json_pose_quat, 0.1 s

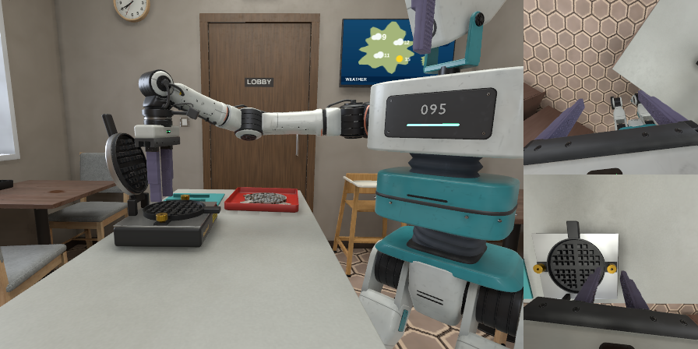R 544 -459 132, -1 0 -100, 78 62 0, 46. L 475 157 387, 0 0 -100, 0 -100 0, 128. Base. Camera 829 217 290, -67 -73 -15, -74 67 1
{"right": {"position": [0.544, -0.459, 0.132], "rotation": [0.002, -0.434, -0.901, 0.001], "gripper": 0.046}, "left": {"position": [0.475, 0.157, 0.387], "rotation": [0.000, -1.000, 0.000, -0.001], "gripper": 0.128}, "base": [0.000, 0.000, 0.000]}

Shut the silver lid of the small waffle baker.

{"right": {"position": [0.542, -0.460, 0.154], "rotation": [0.002, -0.274, -0.962, 0.002], "gripper": 0.054}}
